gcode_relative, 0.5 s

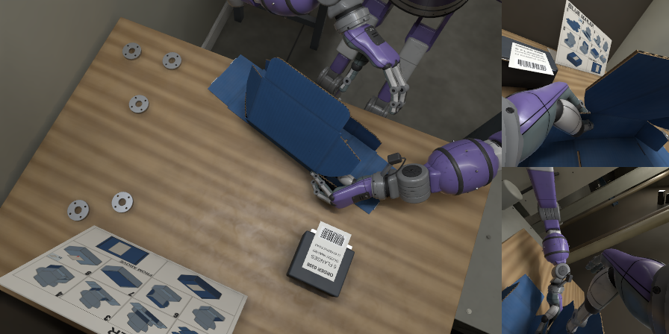R 444 72 1069, 52 31 -80, -2 94 35, 96, tips 15 -12 123, 21 106 124, 4 106 125, -12 107 122. L 577 68 851, -11 -89 -45, -99 9 6, 0, tips 17 -39 124, 22 -51 126, 4 -50 123, -12 -47 121. Base. Camera 883 95 1792, -23 -17 -96, -58 82 -1

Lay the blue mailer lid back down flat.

T1 G91 G1 X18.1 Y-1.3 Z1.0 A-1.6 B-6.8 C-3.1 S96.0
T2 M100 (thumb) -2.1 -0.6 -0.9
